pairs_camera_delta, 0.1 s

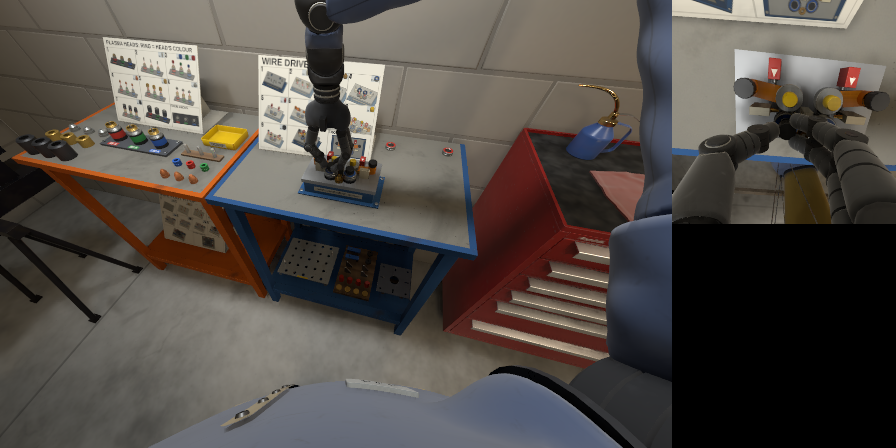R -18 -176 693, 1 63 78, 97 17 -15, 11, tips 0 -17 177, 15 17 178, -15 17 178. Base. Camera 535, 0 -63 -77

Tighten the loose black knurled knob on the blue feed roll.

position x=+1 y=-4 z=-3 rotation rx=-0.1 ry=+11.9 rz=+15.5 grip=-11 thumb thumb_x=+0 thumb_y=+9 thumb_z=-4 index index_x=+0 index_y=-6 index_z=-2 middle middle_x=+0 middle_y=-8 middle_z=-3 | base forward=+0 left=+0 turn_left=+0.0
